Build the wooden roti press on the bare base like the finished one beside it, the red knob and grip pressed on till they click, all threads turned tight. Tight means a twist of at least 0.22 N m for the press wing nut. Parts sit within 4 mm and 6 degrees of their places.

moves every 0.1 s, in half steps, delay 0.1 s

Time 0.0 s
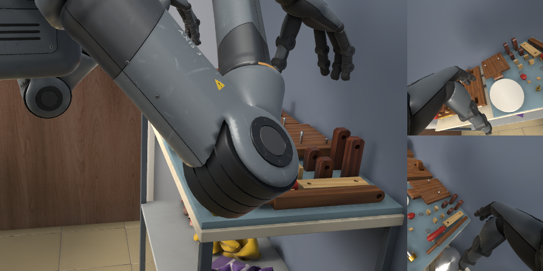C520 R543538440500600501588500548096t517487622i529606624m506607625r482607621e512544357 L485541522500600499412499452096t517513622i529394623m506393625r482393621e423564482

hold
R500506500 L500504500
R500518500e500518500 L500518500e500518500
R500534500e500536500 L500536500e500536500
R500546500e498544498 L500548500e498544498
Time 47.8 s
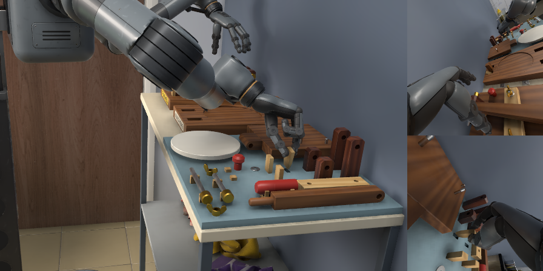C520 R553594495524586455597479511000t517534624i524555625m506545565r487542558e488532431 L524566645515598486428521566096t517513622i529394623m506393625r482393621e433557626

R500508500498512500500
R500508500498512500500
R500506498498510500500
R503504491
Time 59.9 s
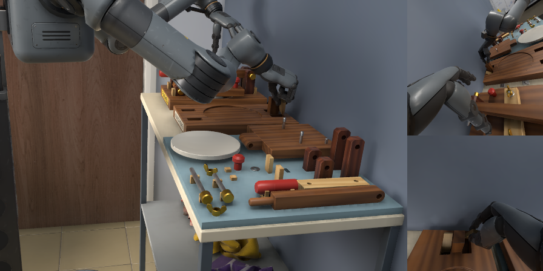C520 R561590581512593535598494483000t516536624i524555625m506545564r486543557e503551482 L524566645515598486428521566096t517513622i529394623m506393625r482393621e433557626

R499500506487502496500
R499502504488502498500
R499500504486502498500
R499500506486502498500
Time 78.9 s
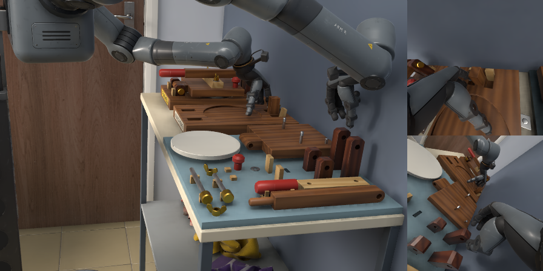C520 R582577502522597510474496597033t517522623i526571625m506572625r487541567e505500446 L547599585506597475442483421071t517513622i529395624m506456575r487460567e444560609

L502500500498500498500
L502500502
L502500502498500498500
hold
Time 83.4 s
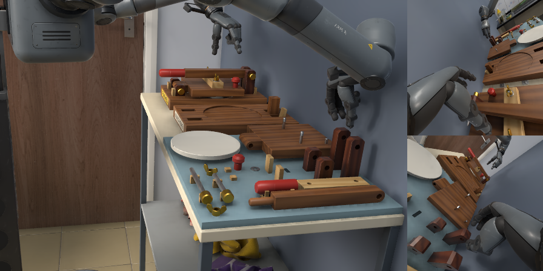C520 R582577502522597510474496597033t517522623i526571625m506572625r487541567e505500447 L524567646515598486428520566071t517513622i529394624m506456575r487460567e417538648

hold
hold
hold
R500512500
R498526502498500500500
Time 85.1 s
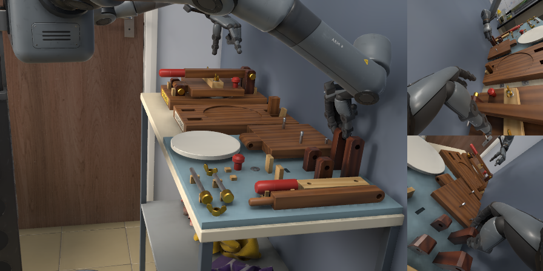C520 R581585502521597509475497597019t517527624i525562625m506563625r487541566e506504448 L524567645515598486427521566071t517513622i529394624m506456575r487460567e417538648

R500496500r500500497
R498480500t502515496i499491498m500492497r500500497
R496458503
R492436513r500500497
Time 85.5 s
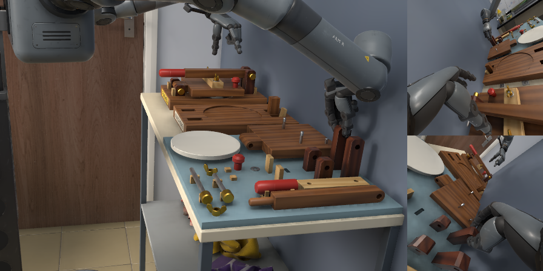C520 R581582502522597509475497597017t517528623i525562625m506562625r487541562e506503447 L525567645515598486427521566071t517513622i529394624m506456575r487460567e417538648

R482422529r500500497
R467426558 L498500502
R451440587r500501497
R445448600
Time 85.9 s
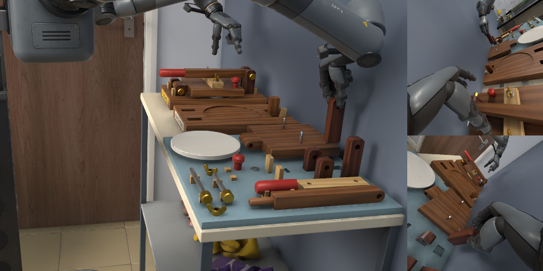C520 R576567512522597509475497597017t517528623i525562625m506562624r487541559e503495445 L524567645515598486427521566071t517513622i529394624m506456575r487460567e417538648

R443452600e500464514
R443454600r500501499
R445454600
R450454603
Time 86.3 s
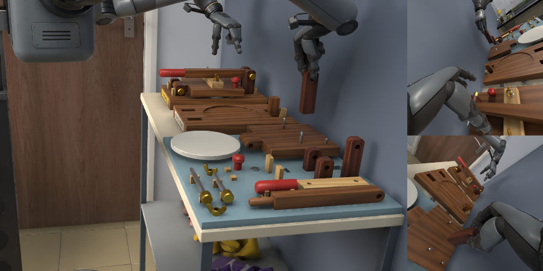C520 R564557533522597508475497597017t517528623i525562625m506562624r487542557e503488448 L524567645515598486427521566071t517513622i529394624m506456575r487460567e417538648

R458452606
R467452609
R475452611 L500500500
R482452614e518472584
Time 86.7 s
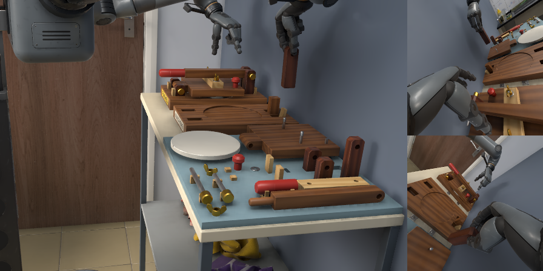C520 R556547557522597508475498597017t517528623i525562625m506562625r486543557e506482458 L524567645515598486427521566071t517513622i529394624m506456575r487460567e417538648

R486454614
R486460616
R486472614
R487518595
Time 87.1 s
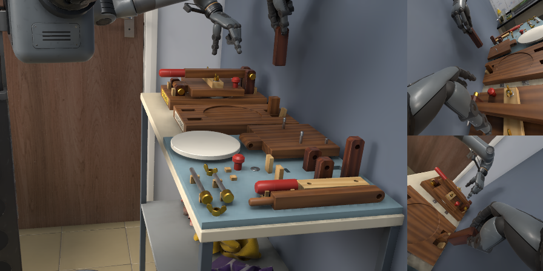C520 R553538582521597508475498597017t517528623i525562625m506562625r486543557e510478477 L524567645515598486427521566071t517513622i529394624m506456575r487460567e417538648

R491568572
R496604539
R500618510
R501616496
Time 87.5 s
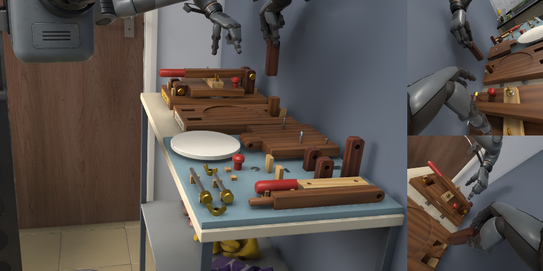C520 R551553595521597508475498597017t517528623i525562625m506562625r486543557e512484492 L524567646515598486427521566071t517513622i529394624m506456575r487460567e417538648

R501602496
R500578498
R498554500
R498526500500500500500
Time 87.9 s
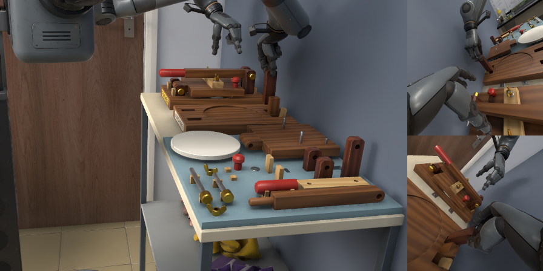C520 R551573595521597508475497597017t517528623i525562625m506562625r486543557e515496493 L524567645515598486427521566071t517513622i529394624m506456575r487460567e417538648

L498498500
hold
hold
R500500500
hold
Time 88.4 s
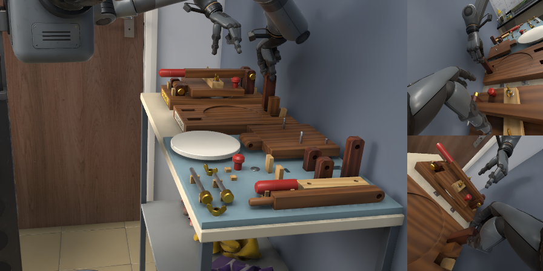C520 R551575595521597508475497597017t517528623i525562625m506562625r486543557e515498494 L524567646515598486427521566071t517513622i529394624m506456575r487460567e417538648

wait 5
R500498498 L502500498
hold
hold
R500500498
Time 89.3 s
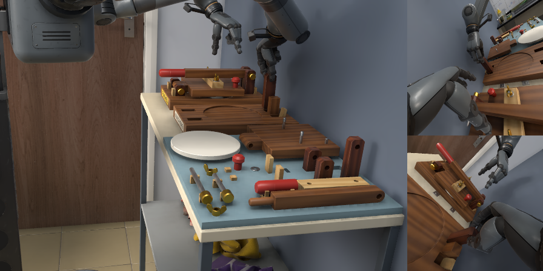C520 R551575594521597508475497597017t517528623i525562625m506562625r486543557e515498493 L524567645515598486427521566071t517513622i529394624m506456575r487460567e417538648

hold
R502500500
R506502501
R508502501498498502500
R508502501
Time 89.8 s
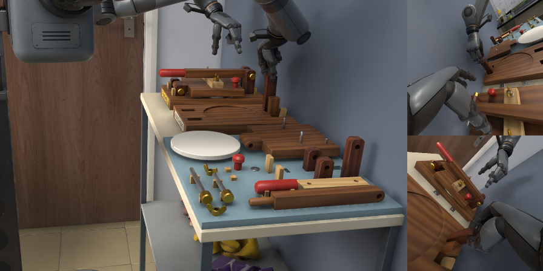C520 R552576594521597508475497597017t517528623i525562625m506562625r486543557e515498494 L524567645515598486427521566071t517513622i529394624m506456575r487460567e417538648

R506502501
R506502501
R504504501500498500500
R500510500
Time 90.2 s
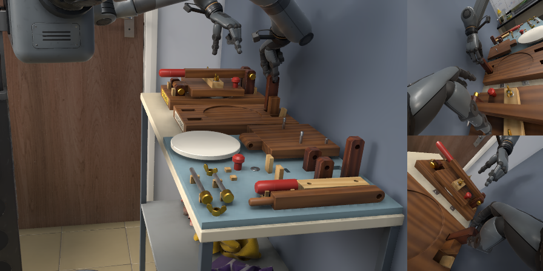C520 R554576595520598508474498597017t517528623i525562625m506562625r486543557e515500495 L524567645515598486427521566071t517513622i529394624m506456575r487460567e417538648

R500512498
R500512498
R500510500
R498510500
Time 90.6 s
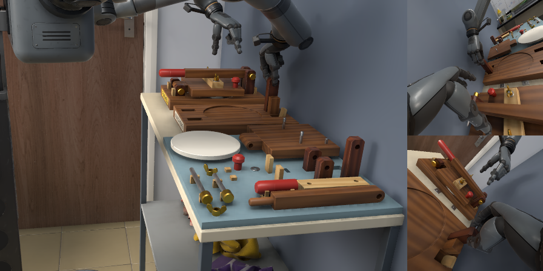C520 R554579595520598508473498596017t517528624i525562625m506562624r486543557e515502495 L524567645515598486427521566071t517513622i529394624m506456575r487460567e417538648

R498508500
R498510500
R500510500
R500510500
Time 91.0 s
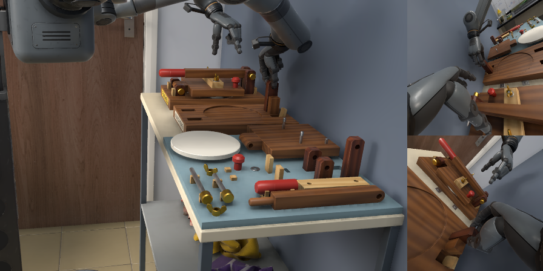C520 R553581595520598508473498596017t517528624i525562625m506562624r486543557e515503496 L524567645515598486427521566071t517513622i529394624m506456575r487460567e417538648

R500508500
R500508498
R500508498
R500508500
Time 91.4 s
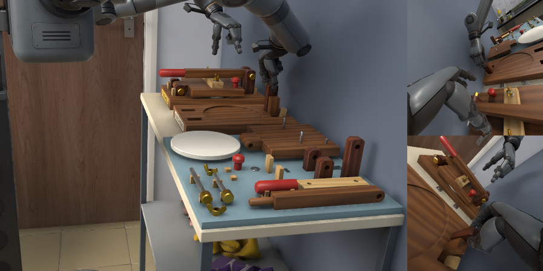C520 R553583595520598508473498596017t517528624i525562625m506562624r486543557e515505496 L524567645515598486427521566071t517513622i529394624m506456575r487460567e417538648

hold
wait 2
Rt500508498i500496499m500497499
R500500498t501500500i500499500m500499500
Rt500499500i500501500m500501500
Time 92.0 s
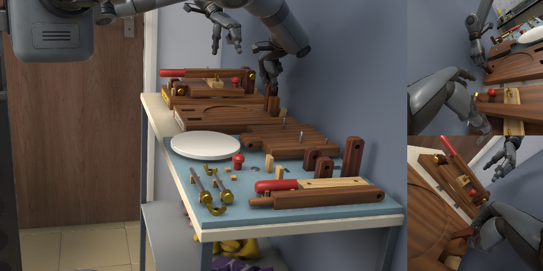C520 R553584595520598508473498596017t517528624i525562625m506562625r486543557e515505496 L524567645515598486427521566071t517513622i529394624m506456575r487460567e417538648

Rt500499500i500502500m500502500
Rt500498500i500503500m500503500
Rt500498500i500503500m500503500
Rt500495500i501507500m500506500r500499504
Rt500498500r500498506
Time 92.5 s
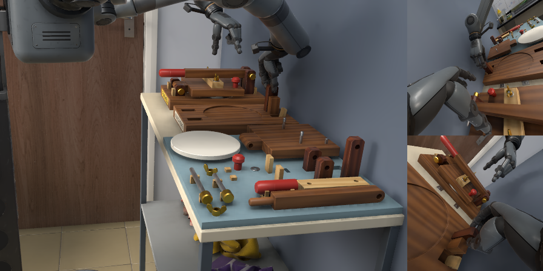C520 R553584595520598508473498596023t517525624i525565625m506565625r486543557e515505496 L524567645515598486427521566071t517513622i529394624m506456575r487460567e417538648

Ri500504500r500498507
R500496500r500499505
R500480500r500500504
R500462498 L498500500
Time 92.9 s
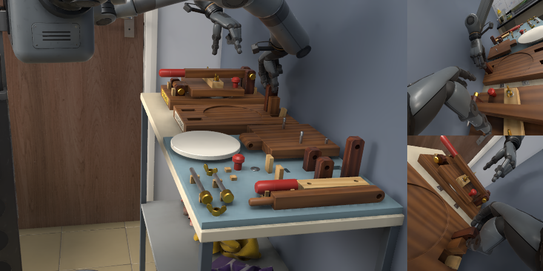C520 R553584595520598508473498596031t517523624i526571625m506570625r487540564e515505496 L524567645515598486427521566071t517513622i529394624m506456575r487460567e417538648

R502452477r500500502
R504456447t500499500i500501500m500502500
R510472413
R514492388 L502498498
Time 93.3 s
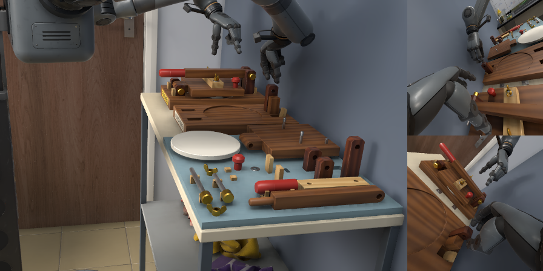C520 R554575590520598508473498596031t517523624i526571625m506570625r487540567e515498490 L524567646515598485427521566071t517513622i529394624m506456575r487460567e417538648

R515504378500500500500
R513506378
R513504380500500500500
R515506382
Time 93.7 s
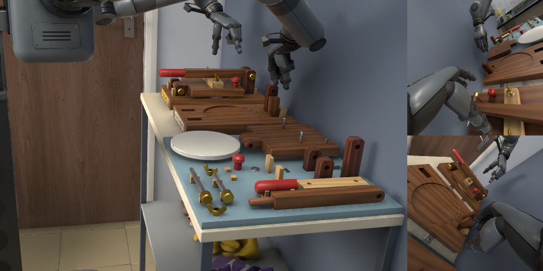C520 R557574565521597509473497596033t517522624i526571625m506572625r487540567e513496468 L525567645515598486428521566071t517513622i529394624m506456575r487460567e417538648

R522506383e472500428 L498500500
R528506384500500500500e472500438
R536506385e473506446
R543504388e477508457
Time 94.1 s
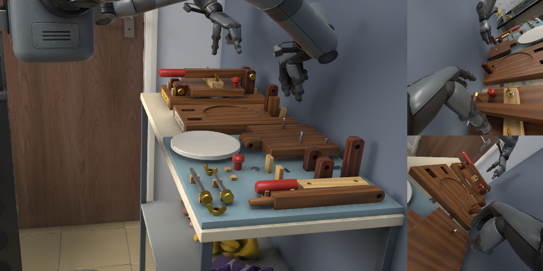C520 R561575539522597509473497596033t517522624i526572625m506572625r487540567e507496452 L524567645515598486428521566071t517513622i529394624m506456575r487460567e417538648

R549504391e483508470
R553506392500502500500
R555506392
R552504394
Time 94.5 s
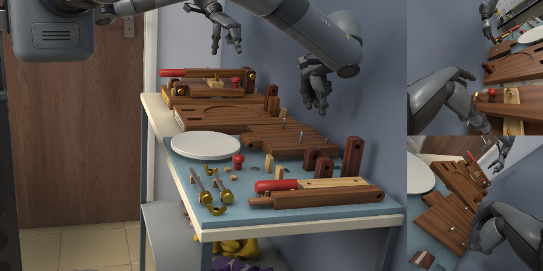C520 R572576515521597509474497597033t517522624i526572625m506572625r487540567e503498444 L524567645515598486427521566071t517513622i529394624m506456575r487460567e417538648

R547504401
R543504414
R534502436 L500500500
R523500456
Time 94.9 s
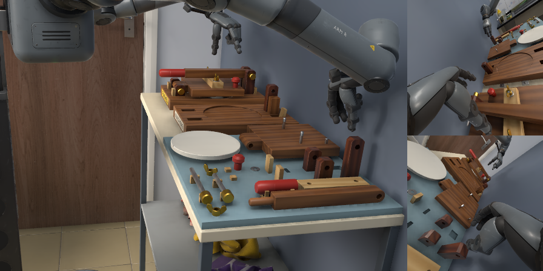C520 R582577494521597509474496597033t517522624i526572625m506572625r487540567e503503443 L524567645515598486427521566071t517513622i529394624m506456575r487460567e417538648

R511500478
hold
hold
hold
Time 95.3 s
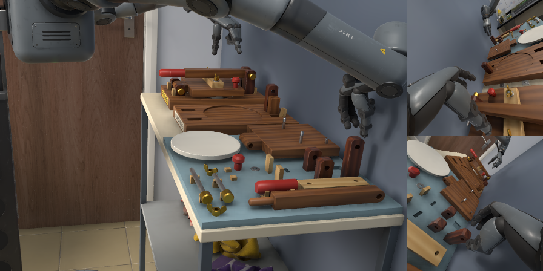C520 R585577488521597509474496597033t517522624i526572625m506572625r487540567e504505445 L524567645515598486427521566071t517513622i529394624m506456575r487460567e417538648

R500500500
hold
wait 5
R500514502
R501526504502500498500
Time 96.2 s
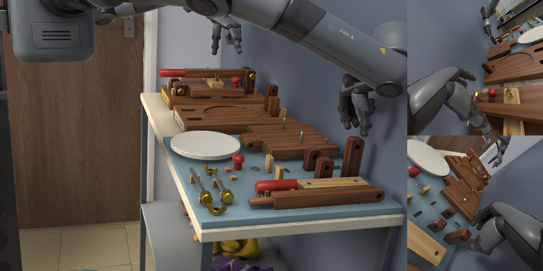C520 R585577488521597509474497597033t517522624i526572625m506572625r487540567e504505445 L524567645515598486427521566071t517513622i529394624m506456575r487460567e417538648

R501530504
R500528502t500503500i500495500m500497500
R500522500t500506500i499492500m500494500
R498514500i499492499
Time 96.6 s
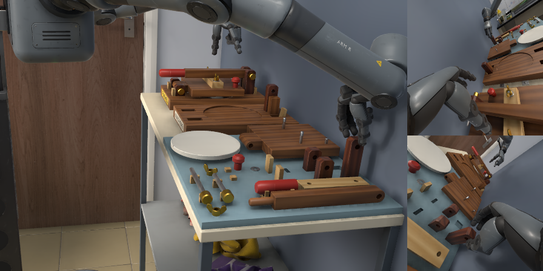C520 R585583489522597510474496597032t517523624i526571625m506571625r487540567e505508445 L524567645515598486427521566071t517513622i529394624m506456575r487460567e417538648

Rt500505500i499492499m500494500
R500500500t500504500i499493500m500494500
Rt500499500i500499500m500494500
Rt500501499i500498499m500499499
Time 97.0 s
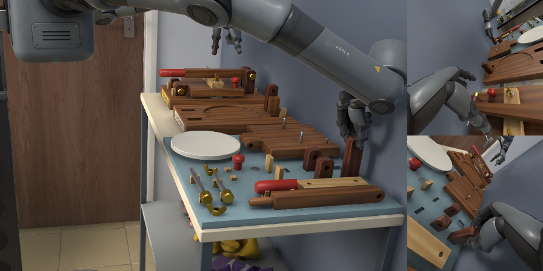C520 R585585489522597510474496597019t517527624i525562625m506564625r487540567e505509446 L524567645515598486427521566071t517513622i529394624m506456575r487460567e417538648

Rt501508498i500496498m500498498r500500499
Rt501516496i499493498m500496498r500500497
Rt502519495i499491497m500493497
Rr500500497
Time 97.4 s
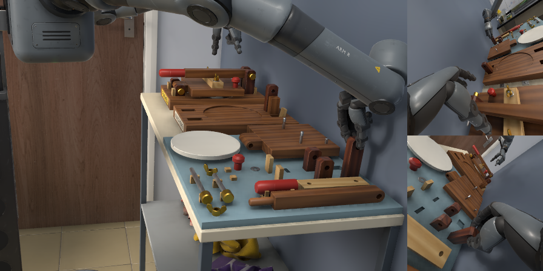C520 R585585488522597510474496597017t517528623i525562625m506563624r487540565e505509446 L524567645515598486427521566071t517513622i529394624m506456575r487460567e417538648

R500496500t502516495r500500497
R500480500r500500497
R500460500r500500497
R496434503
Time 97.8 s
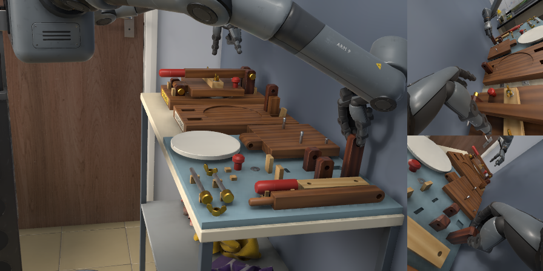C520 R586582489522597510474496597017t517529623i525562625m506563624r487540561e505508445 L524567645515598486427521566071t517513622i529394624m506456575r487460567e417538648

R489418510r500501497e486450486
R469424533
R443442562
R428464581502500500500r500501498
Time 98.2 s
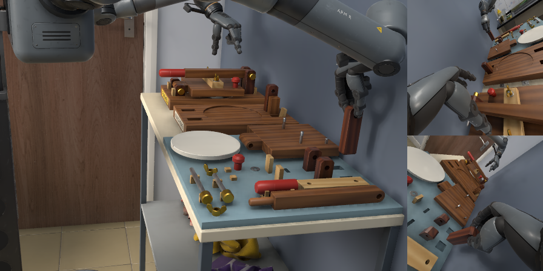C520 R581567494523597509474497597017t517529623i525562625m506563624r487541558e501499442 L524567645515598486427521566071t517513622i529394624m506456575r487460567e417538648

R421480588
R419490588
R421490588
R426490593
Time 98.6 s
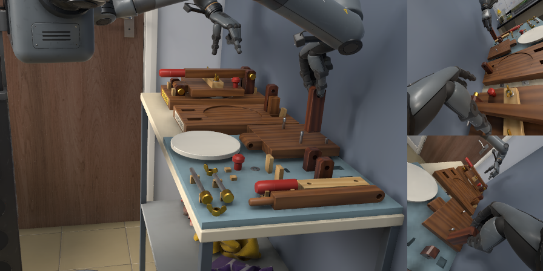C520 R564563512523597510475497597017t517529623i525562625m506563624r487542557e495493436 L524567645515598486427521566071t517513622i529394624m506456575r487460567e417538648

R435490600
R452492607e528486538
R470492614
R489490619
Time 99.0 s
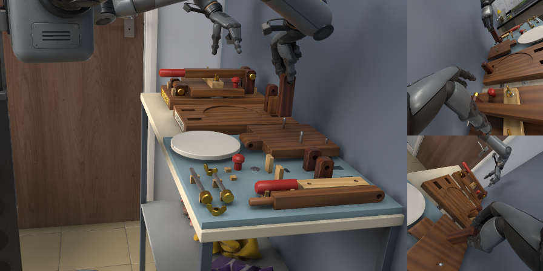C520 R552561534523597510474496597017t517529623i525562625m506563624r487542556e498490440 L524566645515598486428521566071t517513622i529394624m506456575r487460567e417538648

R503492619
R511492618
R515492619
R517502615
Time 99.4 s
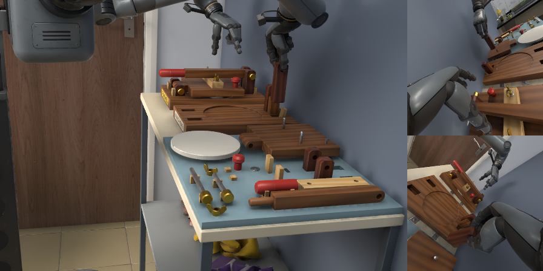C520 R553559560523597510474497597017t517529623i525562625m506563624r487542556e508489457 L524567645515598486427521566071t517513622i529394624m506456575r487460567e417538648

R515518607
R510548575
R506570538
R504568510
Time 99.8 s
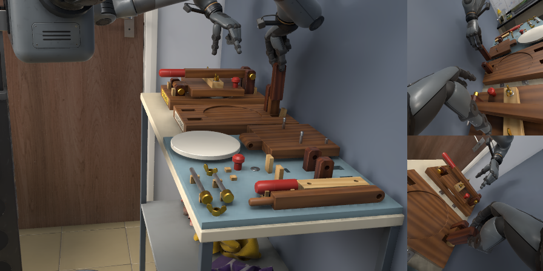C520 R555566580522597509474497597017t517529623i525562625m506563624r487542556e514493477 L524567646515598486427521566071t517513622i529394624m506456575r487460567e417538648

R502550500
R500526498 L500498498
hold
hold
